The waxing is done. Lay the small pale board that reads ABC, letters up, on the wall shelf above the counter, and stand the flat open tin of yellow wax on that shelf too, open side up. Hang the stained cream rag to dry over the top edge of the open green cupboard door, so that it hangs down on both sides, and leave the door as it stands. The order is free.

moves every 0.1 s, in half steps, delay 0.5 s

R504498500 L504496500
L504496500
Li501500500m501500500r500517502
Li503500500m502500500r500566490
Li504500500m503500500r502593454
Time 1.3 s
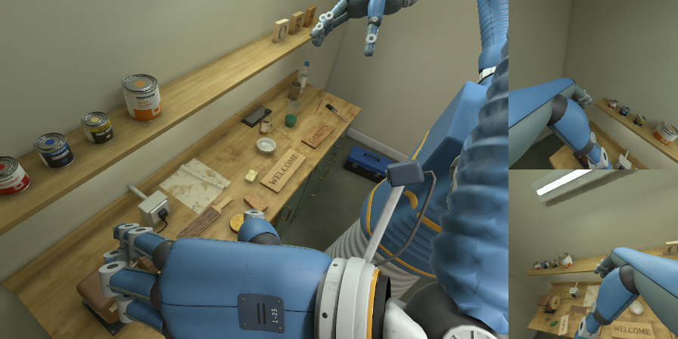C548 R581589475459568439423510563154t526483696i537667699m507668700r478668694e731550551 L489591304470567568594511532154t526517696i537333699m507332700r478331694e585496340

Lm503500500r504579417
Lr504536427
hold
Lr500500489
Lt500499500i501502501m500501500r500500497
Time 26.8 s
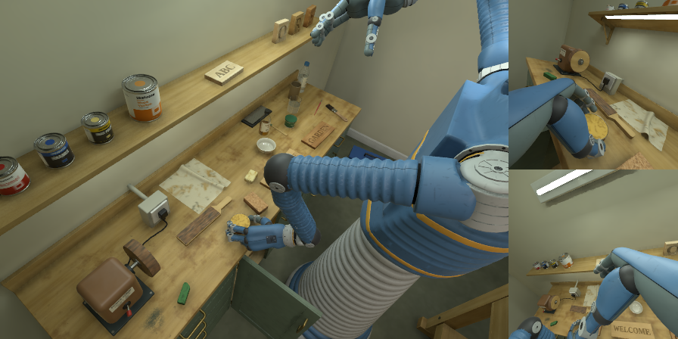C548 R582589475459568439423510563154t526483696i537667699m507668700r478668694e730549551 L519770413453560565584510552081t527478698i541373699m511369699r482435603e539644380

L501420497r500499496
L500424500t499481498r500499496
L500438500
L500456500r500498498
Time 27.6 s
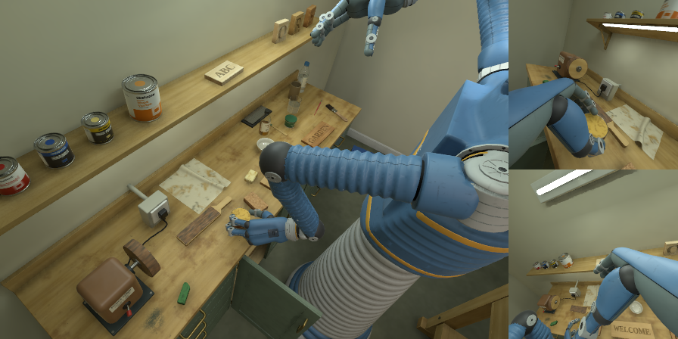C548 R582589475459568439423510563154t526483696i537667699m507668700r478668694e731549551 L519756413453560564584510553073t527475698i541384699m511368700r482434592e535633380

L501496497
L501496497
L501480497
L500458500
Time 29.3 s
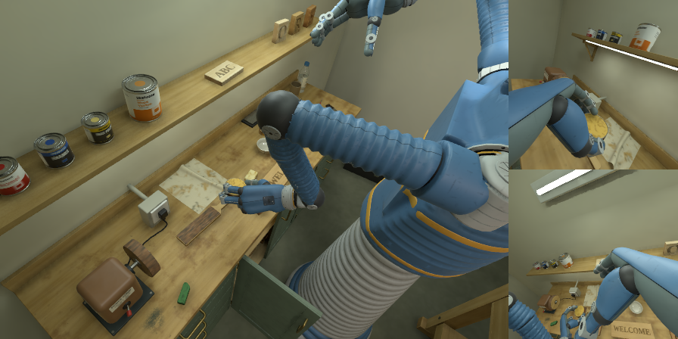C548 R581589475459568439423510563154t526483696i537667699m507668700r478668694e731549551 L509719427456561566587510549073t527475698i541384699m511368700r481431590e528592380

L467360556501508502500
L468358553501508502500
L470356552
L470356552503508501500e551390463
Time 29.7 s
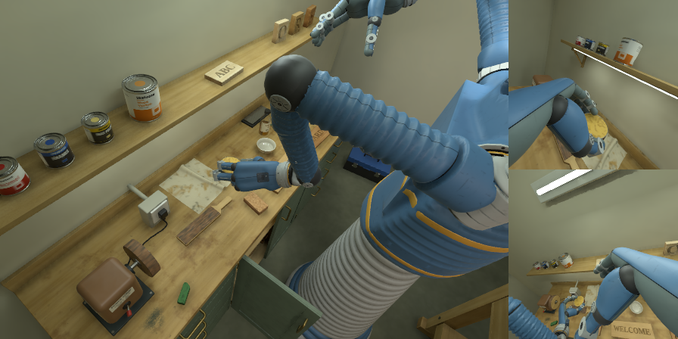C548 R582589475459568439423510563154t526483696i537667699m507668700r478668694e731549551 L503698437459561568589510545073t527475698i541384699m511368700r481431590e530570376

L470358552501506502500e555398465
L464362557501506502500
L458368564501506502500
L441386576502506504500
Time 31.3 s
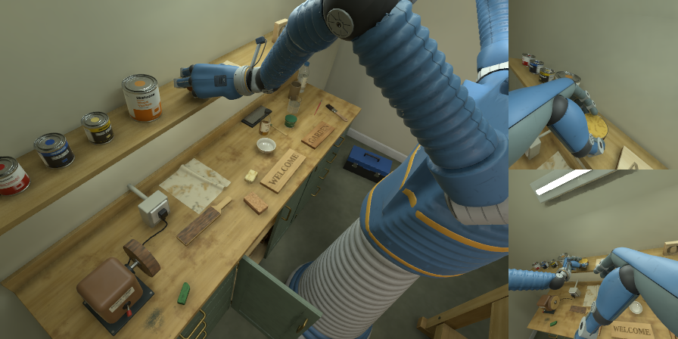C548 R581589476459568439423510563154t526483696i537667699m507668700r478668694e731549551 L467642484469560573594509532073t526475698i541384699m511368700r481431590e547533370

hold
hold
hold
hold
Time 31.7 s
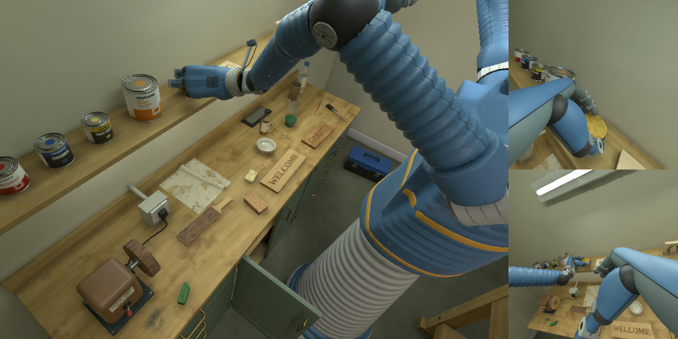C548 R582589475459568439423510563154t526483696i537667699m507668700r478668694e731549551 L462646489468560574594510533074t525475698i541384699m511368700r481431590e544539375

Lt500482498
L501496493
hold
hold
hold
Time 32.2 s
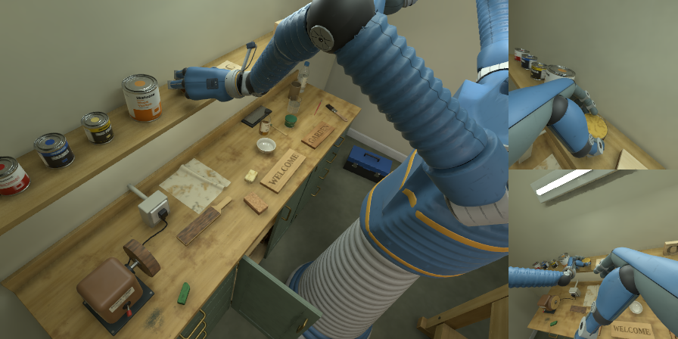C548 R582589475459568439423510563154t526483696i537667699m507668700r478668694e731549551 L461648490467559574594510533074t525475698i541384699m511368700r481431590e544540376

hold
L498500496
L499504498
L497508499
L500512500
L501512497
L503512497
L502496495
hold
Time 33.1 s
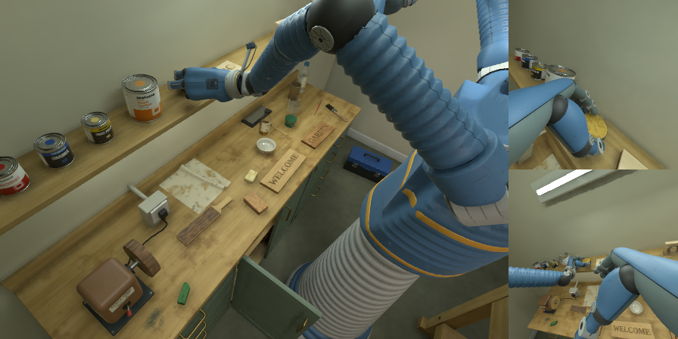C548 R582589475459568439423510563154t526483696i537667699m507668700r478668694e731549551 L461648489467559574594510533074t525475698i541384699m511368700r481431590e544541376

hold
hold
hold
hold
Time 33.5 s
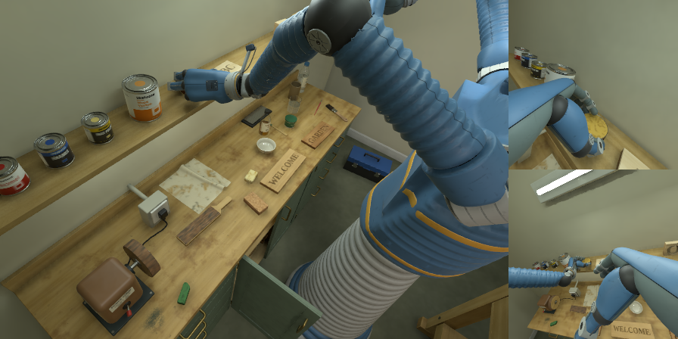C548 R582589475459568439423510563154t526483696i537667699m507668700r478668694e731549551 L461649490467559574594511533073t526475698i541384699m511368700r481431590e543542377

Lt500488499m500512498
Lt500496500m500504500
Lt500501500i500499500m500499500
Lt500502500i500497500m500498500
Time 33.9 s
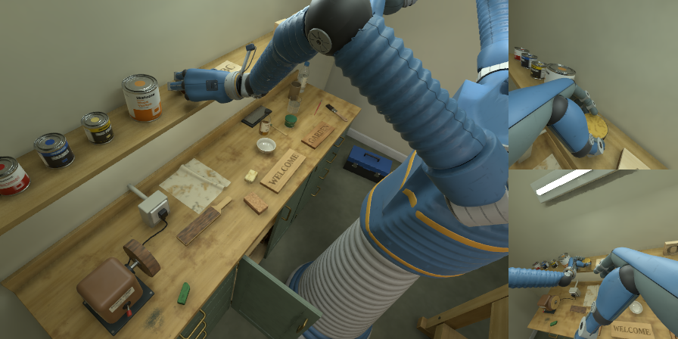C548 R582589476459568439423510563154t526483696i537667699m507668700r478668694e731549551 L461649490467559574594511533073t526475698i541384699m511368700r481431590e544542377

Lt500503500i500496500m500497500
Lt500504500i500494500m500496500r500500501
Lt500512500i500481501m500488500r501502507
Lt500513500i501479501m500488500r501502508
Lm500494499r500502508
Lm500501500r500501509
L502492495m500504500r500502508
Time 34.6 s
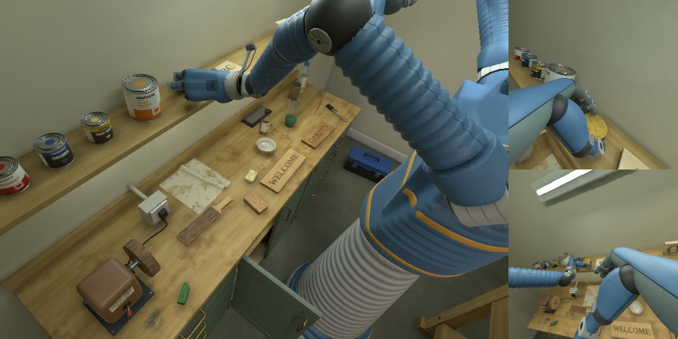C548 R582589475459568439423510563154t526483696i537667699m507668700r478668694e731549551 L461649490467559574594511533079t526478698i541381699m511366700r481431590e544542377

L504472489m500503500
L511450480r500501503
L533432455497500499500
L559428429497502499500
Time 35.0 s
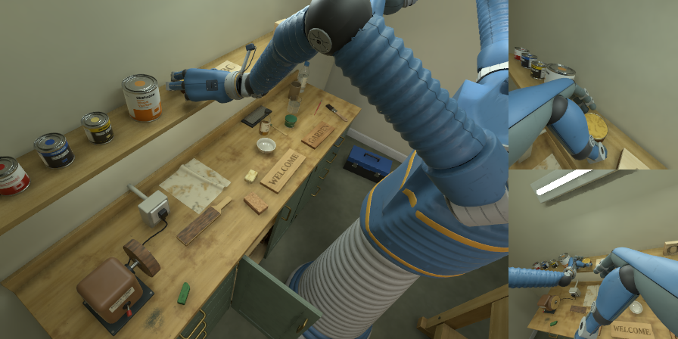C548 R582589475459568439423510563154t526483696i537667699m507668700r478668694e731549551 L461649490467559574594511533108t526491698i542360700m511354700r482433598e544542376

L581442406491506500500
L595464392487512499500
L598496390482518499500
L596524389480520498500
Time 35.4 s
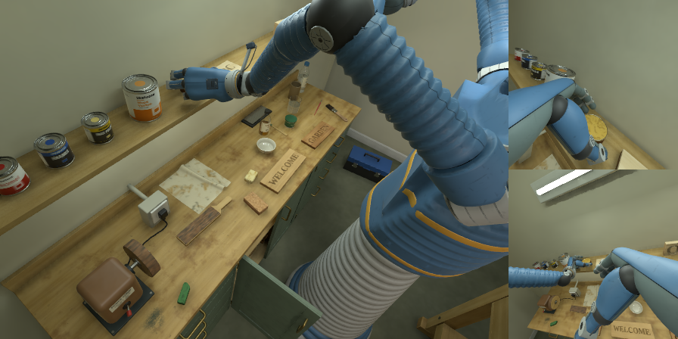C548 R581589476459568439423510563154t526483696i537667699m507668700r478668694e731549551 L461647489467559574594511533108t526492698i542359700m511358700r482435606e544540375

L586554395478522499500
L573580403477522497500
L557604414475522498500
L540622426475524498500
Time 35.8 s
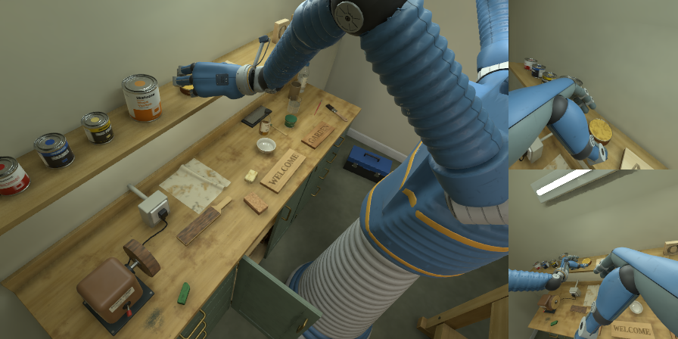C548 R582589475459568439423510563154t526483696i537667699m507668700r478668694e731550551 L472637477468561572594512531108t526492698i542359700m511358700r481436606e550527364

L521636438473524499500
L507644451473526499500
L490646463473526499500
L481646471471526499500
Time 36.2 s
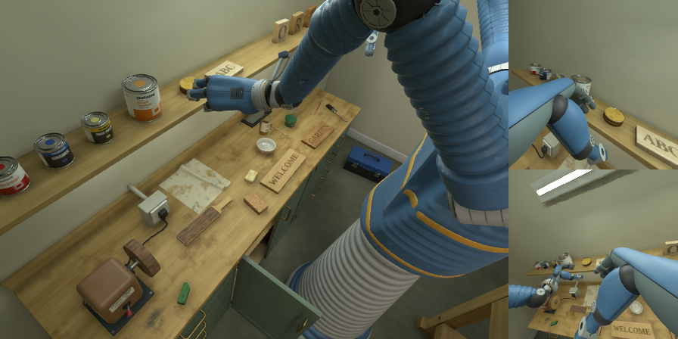C548 R582589475459568439423510563154t526483696i537667699m507668700r478668694e731550551 L486643461475569568597515519108t526492698i542359700m511358700r481436606e551521353

L471644478471524499500
L464644483470524500500
L458642488470524500500
L453640492470526502500
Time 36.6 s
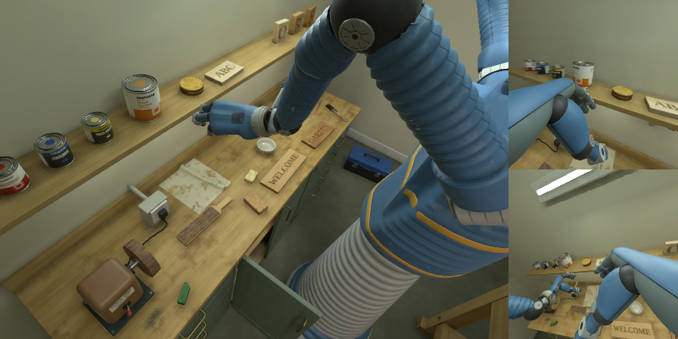C548 R581589475459568439423510563154t526483696i537667699m507668700r478668694e731549551 L491664450484578560598517504108t526492698i542359700m511358700r481436606e544529351

L450638495470526502500
L447638499471526504500
L444638500471524504500
L442638501472524506500
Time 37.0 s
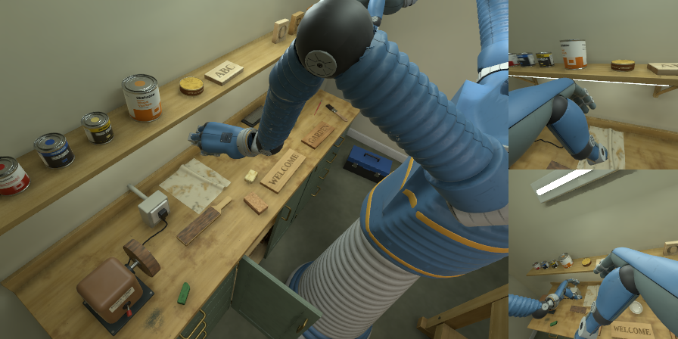C548 R581589475459568439423510563154t526483696i537667699m507668700r478668694e731549551 L488688446493587549598515487108t526492698i542359700m511358700r481436606e536542356

L440636502474522505500
L439634505474522505500
L438634507476520506500
L440630513477520508500
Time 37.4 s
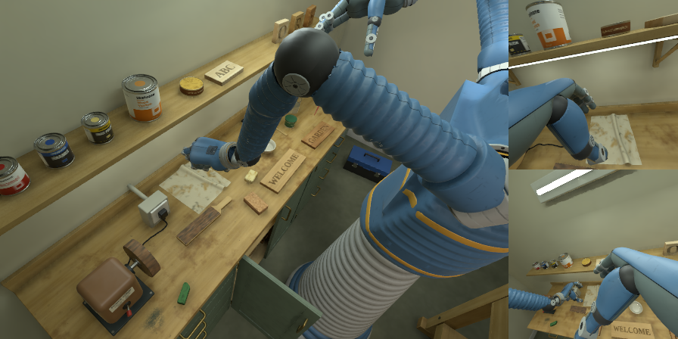C548 R581589475459568439423510563154t526483696i537667699m507668700r478668694e731549551 L480711445500594535595511470108t526492698i542359700m511358700r481436606e531557364

L445620515482518508500
L453602516486514508500
L465576515490510507500
L477550512
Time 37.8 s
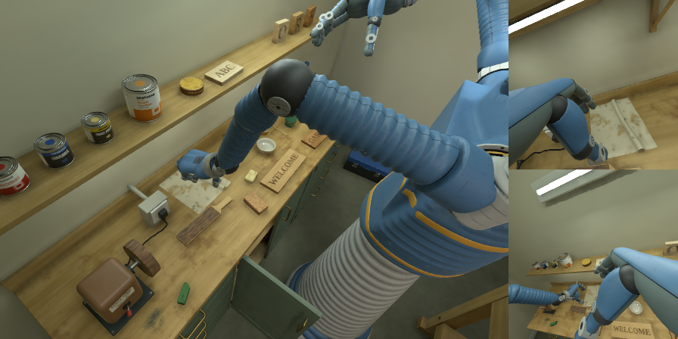C548 R581589475459568439423510563154t526483696i537667699m507668700r478668694e731549551 L471734444505598520589505455108t526492698i542359700m511358700r481436606e528575372

L489524509
hold
hold
hold
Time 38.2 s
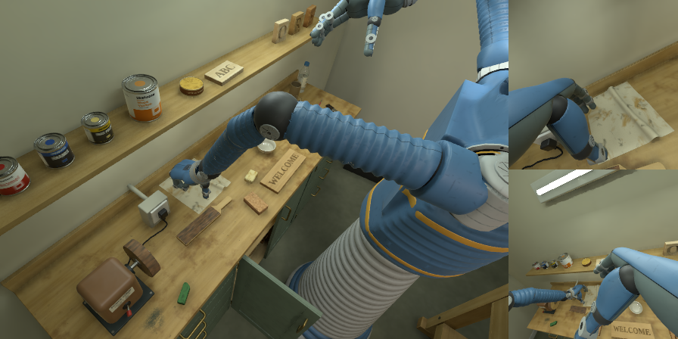C548 R581589475459568439423510563154t526483696i537667699m507668700r478668694e731549551 L461755446507600506583498445108t526492698i542359700m511358700r481436606e528597378

hold
L502496499
hold
L502496499
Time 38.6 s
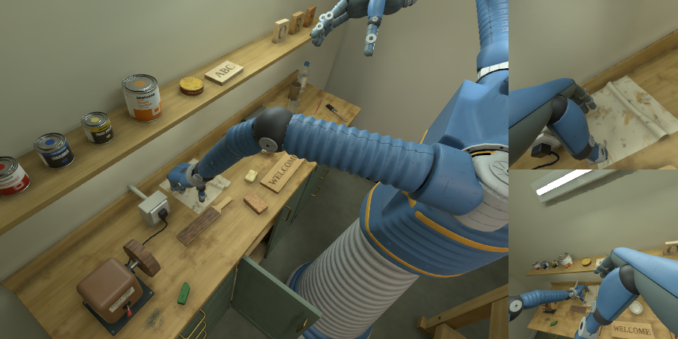C548 R581589475459568439423510563154t526483696i537667699m507668700r478668694e731549551 L458762447506600503582497443108t526492698i542359700m511358700r481436606e529606380

L501494502
hold
hold
hold
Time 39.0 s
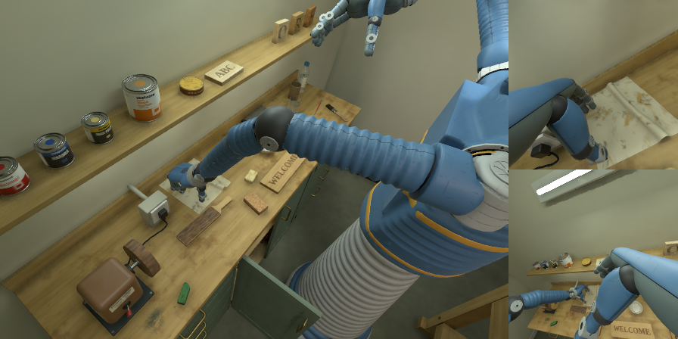C548 R582589475459568439423510563154t526483696i537667699m507668700r478668694e731549551 L458762447504600504582499443108t526492698i542359700m511358700r481436606e529606381

hold
Lt500501500i499498500m500503499
L504496498t500507501i495491501m498525492
Lt500516500i491482500m498558465
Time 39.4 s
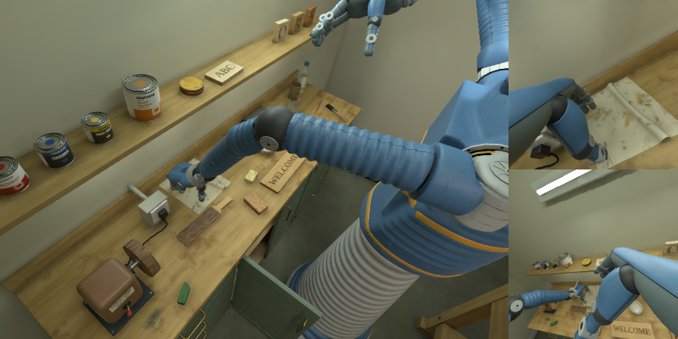C548 R581589475459568439423510563154t526483696i537667699m507668700r478668694e731549551 L458761448504600504582499443108t526492698i542359700m511358700r481436606e529606381

Lt500520499i489484499m499563438
Lt500517498i490486497m501542435
Li496492498m501514464
Li497495498m501504488
Lm501500493
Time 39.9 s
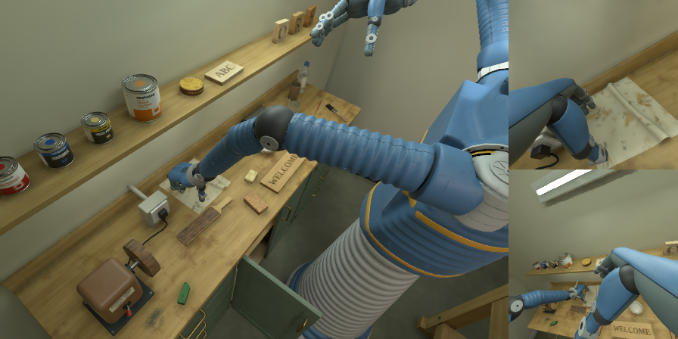C548 R581589475459568439423510563154t526483696i537667699m507668700r478668694e731549551 L458761448504600504582499443108t526497699i539352701m510375694r481436606e529606381

hold
hold
L500498500t501496501i500501500
L493504505501502502500
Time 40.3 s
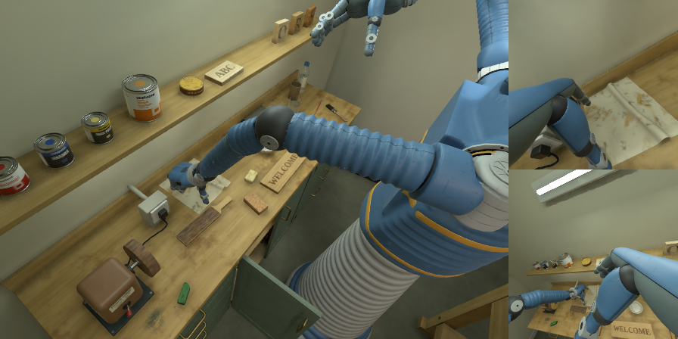C548 R582589475459568439423510563154t526483696i537667699m507668700r478668694e731549551 L458761448504600504582499443109t526517696i528334698m510430627r481436606e529606381

L486514513t500497501
L481530517
L481542517501502502500
L487544510
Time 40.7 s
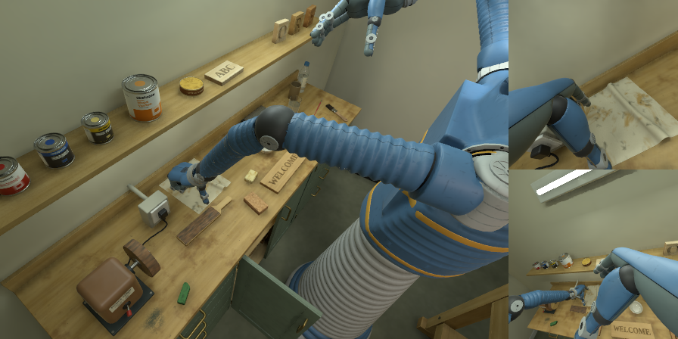C548 R581589475459568439423510563154t526483696i537667699m507668700r478668694e731549551 L458761448504600504582499443108t526517696i527337699m511429620r481436606e529606381

L492540506
L496530500502500504500
L499522498
L503514497
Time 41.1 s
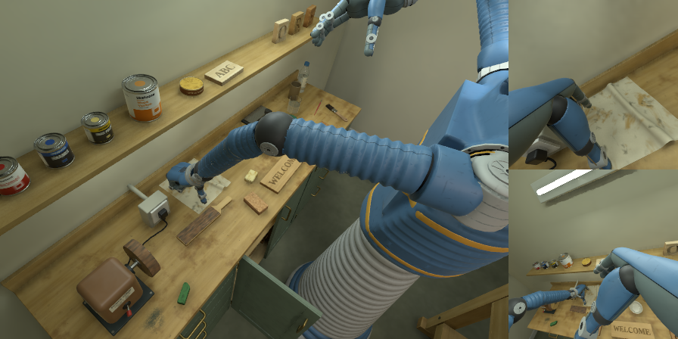C548 R582589475459568439423510563154t526483696i537667699m507668700r478668694e731549551 L456764450504600504582499442101t526513698i527344701m511429620r481436606e530610381

hold
Li499493498
Li499492498
Li499492497
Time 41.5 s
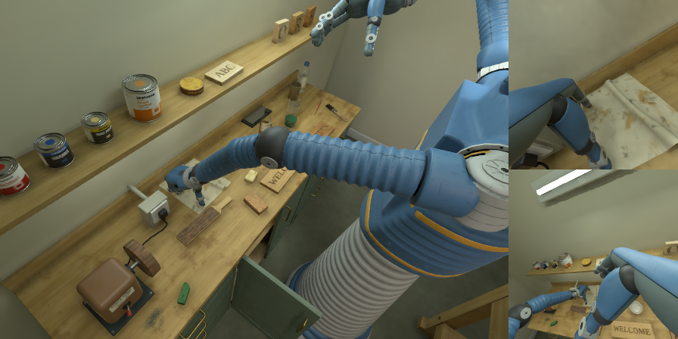C548 R581589475459568439423510563154t526483696i537667699m507668700r478668694e731549551 L454771451504600503581498442101t526513698i527344701m511429620r481436606e531621381

R501498497
hold
L504498498t500494500i500503500
L504500498i500503500
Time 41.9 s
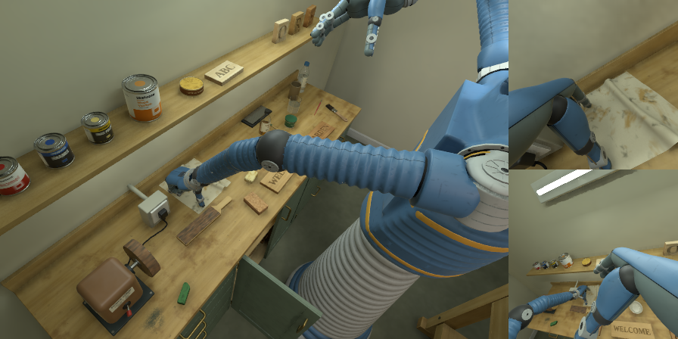C548 R582589475459568439423510563154t526483696i537667699m507668700r478668694e731549551 L454773451503600504581500442102t526513698i527341700m511429620r481436606e532624380

L506502498t500494500
L506506498t500495500
Lt500494500
Lt500494500i500494498
Lt500493500i500492498
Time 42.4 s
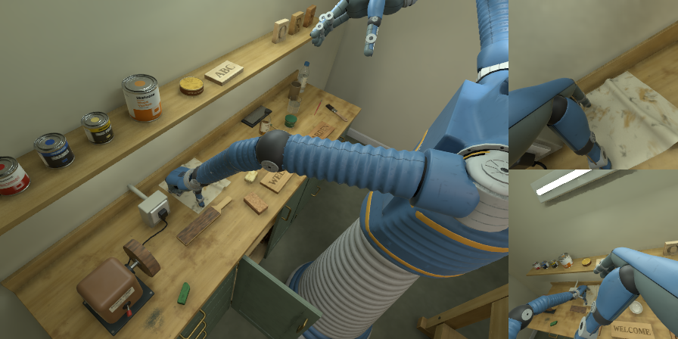C548 R581589475459568439423510563154t526483696i537667699m507668700r478668694e731549551 L453773451503600504581500442101t526512698i526341700m511429620r481436606e532624380

Lt500493500
Lt500493500
Lt500492501
Lt500492501
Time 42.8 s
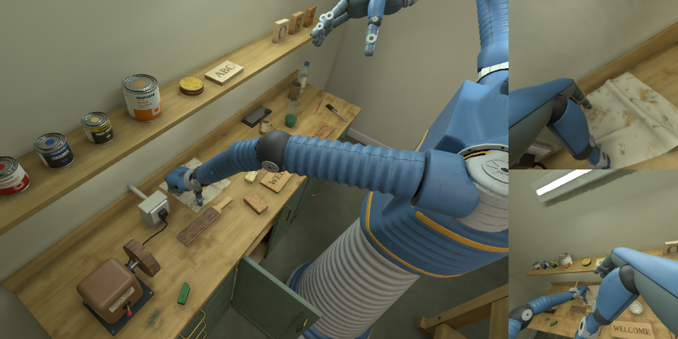C548 R582589475459568439423510563154t526483696i537667699m507668700r478668694e731549551 L453773452502600505581501442091t526505698i526347701m511429620r481436606e532624380

Lt500492501
hold
hold
hold
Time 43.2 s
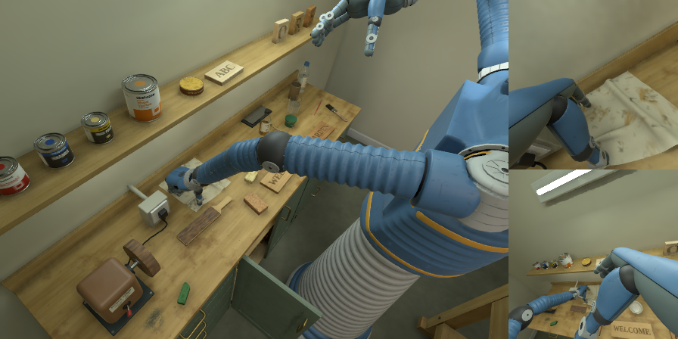C548 R582589475459568439423510563154t526483696i537667699m507668700r478668694e731549551 L453773451503600504581500442089t526500697i526341700m511429620r481436606e532625380

hold
Lt500499500
Lt501490501i501508502m500501497r500500498
Lt501480501i501518504m500501495r500500495
L507504497t501472500i501526505m500501495
Lt501477499i501520503m500501495r500500495
Lt501483498i501515500m500500495r500500495
Lt500488498i501514498m500500495
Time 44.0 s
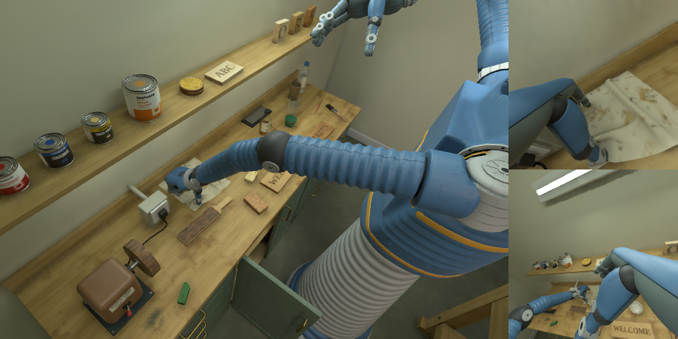C548 R582589475459568439423510563154t526483696i537667699m507668700r478668694e731549551 L453773451504600504581499442085t526495698i526340700m511429620r481436606e532625380

Lt500490498i501514497m500500495r500499496
Lt500490498i501514497m500500495r500499496
Lt500488498i501516497m500500495r500499496
Lt501475496i502527494m500500495r500499496
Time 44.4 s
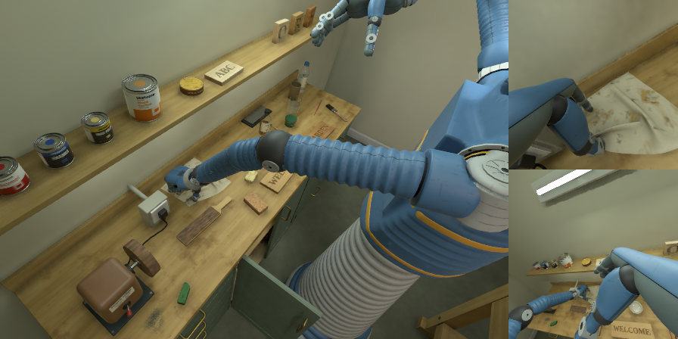C548 R582589475459568439423510563154t526483696i537667699m507668700r478668694e731549551 L453772452502600505581501442050t527471698i527361704m511431614r481435601e532624380

Lm500499496r500498497
Lt501483497i502518496m500498497
Lt501489498i501510498m500498498r500498498
L505502496t500492499i500507499
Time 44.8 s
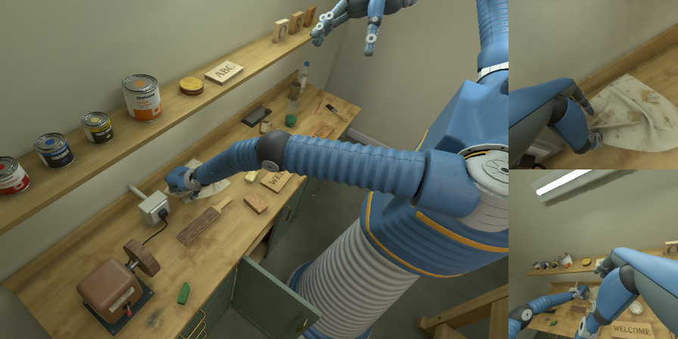C548 R582589475459568439423510563154t526483696i537667699m507668700r478668694e731549551 L453772452501600505581502442029t528458696i528375701m511431608r481435595e532624380

Lt500492498i501506499
Lt500491498i501508499
Lt500490497i501509498
Li501510498
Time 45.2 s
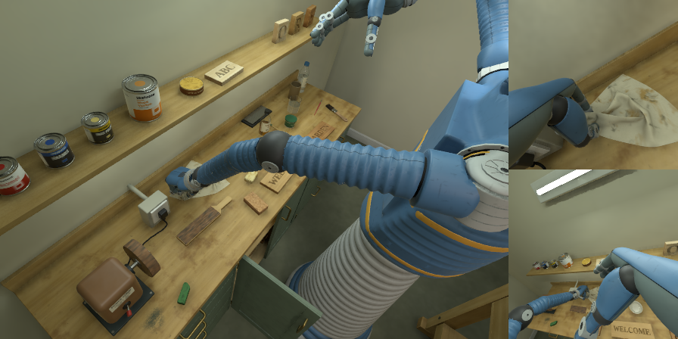C548 R581589475459568439423510563154t526483696i537667699m507668700r478668694e731549551 L453773452502600504581501442000t529434692i530401696m511429602r481433591e532625380

Lt501488497i502511497
hold
L507504497i502512497
L507504497t501487495i502513496
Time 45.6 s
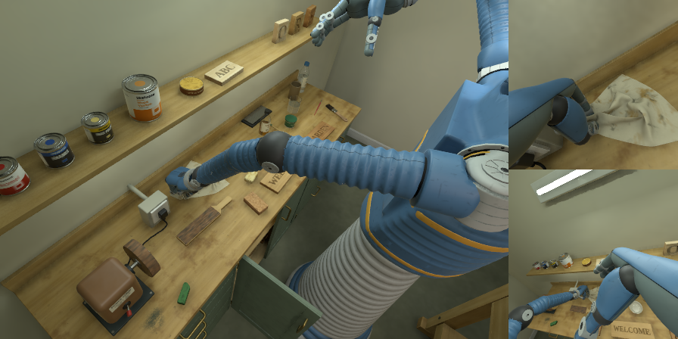C548 R582589475459568439423510563154t526483696i537667699m507668700r478668694e731549551 L453773452503600504581500442000t529430692i530404696m511428601r481431590e532625380

Li502514496
hold
hold
hold
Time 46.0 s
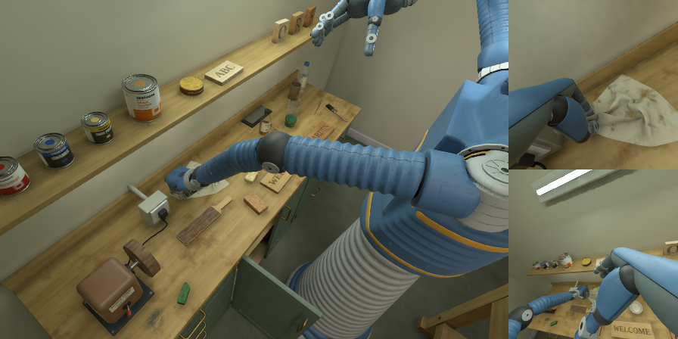C548 R582589475459568439423510563154t526483696i537667699m507668700r478668694e731549551 L453773451503600504581500442000t528429694i530403697m511428601r481431590e532625380

Lt501486495
hold
hold
Li502515496
L506506498
hold
Lt501485495i502516495
hold
hold
Lt501484494
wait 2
L507490495
L508470494
L508436494
L509402496i503517494
L514378492
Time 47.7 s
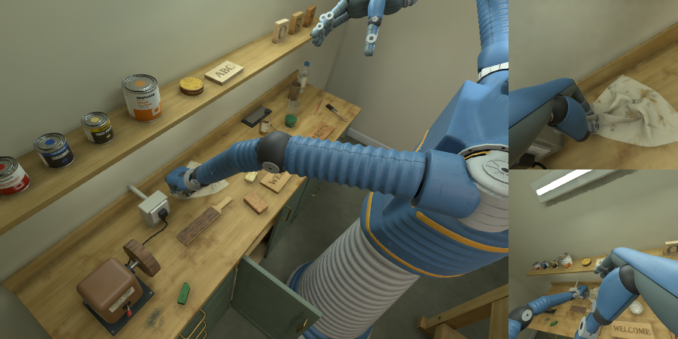C548 R582589475459568439423510563154t526483696i537667699m507668700r478668694e731549551 L453773452503600505581501442000t528429695i529404698m511428601r481431590e532625380

L519372489
L522382486
L522400486
L519426488
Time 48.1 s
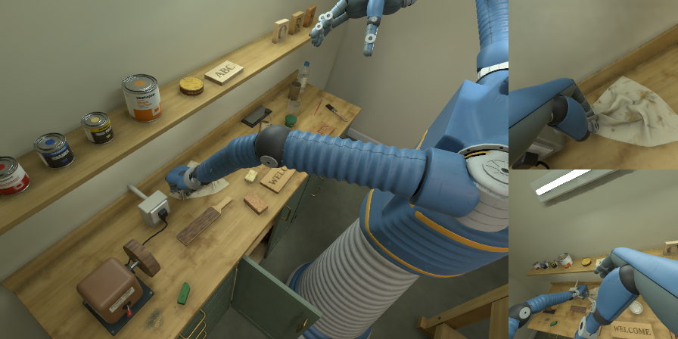C548 R581589476459568439423510563154t526483696i537667699m507668700r478668694e731550551 L454769451502600505581501442000t528429695i529403698m511428601r481431590e531620381

L514448492
L508468494
hold
hold
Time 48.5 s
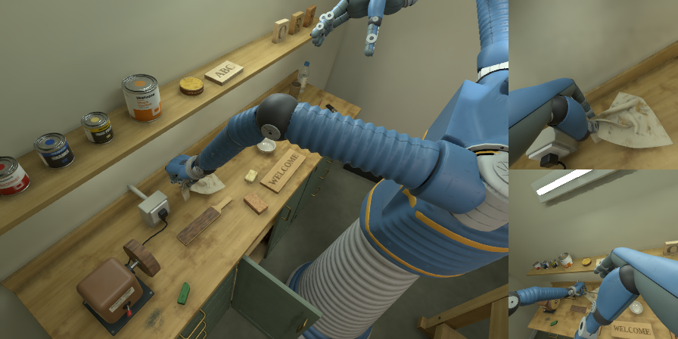C548 R582589475459568439423510563154t526483696i537667699m507668700r478668694e731549551 L456750450501600505582502442000t528429695i529403698m511428601r481431590e529598381

hold
hold
hold
hold
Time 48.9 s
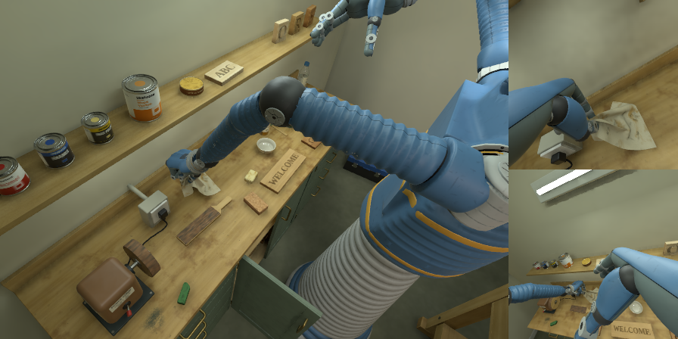C548 R581589475459568439423510563154t526483696i537667699m507668700r478668694e731549551 L458742449502600504581501442000t528429695i529403698m511428601r481431590e530587381

hold
hold
hold
hold
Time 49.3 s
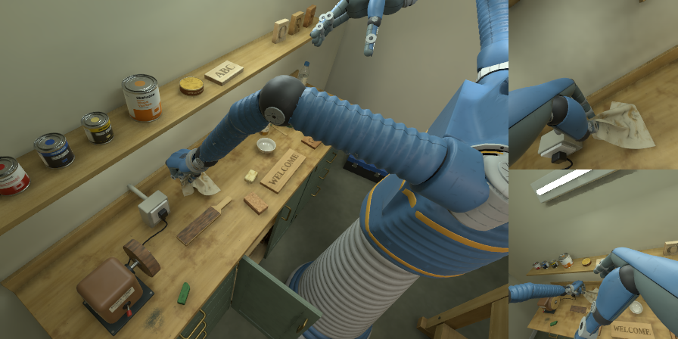C548 R581589475459568439423510563154t526483696i537667699m507668700r478668694e731549551 L458742448503600504581500442000t528429695i529403698m511428601r481431590e530586381

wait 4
L507472495
L517448488
L542426471504498498500
L573420451507496495500
L600428433511494491500
L615438422514494487500
